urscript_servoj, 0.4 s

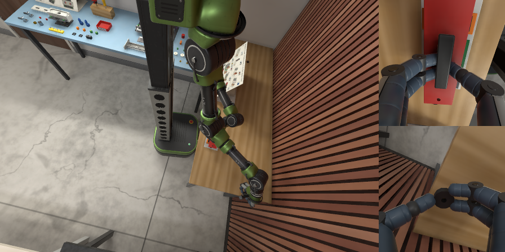R joints 43 14 74 -21 -52 -147, 450 -607 89, 0 0 -100, -36 93 0, 16, tips 0 -16 129, 12 17 130, -12 17 130. L joints -62 23 60 27 -104 53, 275 -229 80, 10 -2 -99, -98 18 -10, 7, tips 0 13 144, 12 -10 145, -12 -10 145. Torso joints 799. Base. Camera 16 -640 1069, 7 40 -91, 99 8 11
servoj([0.7487, 0.2435, 1.2859, -0.3598, -0.9156, -2.5611]) # right
rq_move(223) # right
set_thumb([0.000, -0.016, 0.129]) # right
set_index([0.012, 0.017, 0.130]) # right
set_middle([-0.012, 0.017, 0.130]) # right
servoj([-1.0870, 0.3972, 1.0494, 0.4683, -1.8122, 0.9284]) # left
rq_move(242) # left
set_thumb([0.000, 0.013, 0.144]) # left
set_index([0.012, -0.010, 0.145]) # left
set_middle([-0.012, -0.010, 0.145]) # left
set_torso([0.799])
set_base([0.000, 0.000, 0.0000])

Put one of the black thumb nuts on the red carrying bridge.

servoj([0.7485, 0.2434, 1.2859, -0.3598, -0.9151, -2.5601]) # right
rq_move(253) # right
set_thumb([0.000, -0.013, 0.127]) # right
set_index([0.012, 0.014, 0.129]) # right
set_middle([-0.012, 0.013, 0.129]) # right
servoj([-1.0917, 0.3988, 1.0430, 0.4655, -1.8083, 0.9276]) # left
rq_move(255) # left
set_thumb([0.000, -0.005, 0.136]) # left
set_index([0.012, 0.005, 0.137]) # left
set_middle([-0.012, 0.005, 0.137]) # left
set_base([0.000, 0.000, 0.0001])
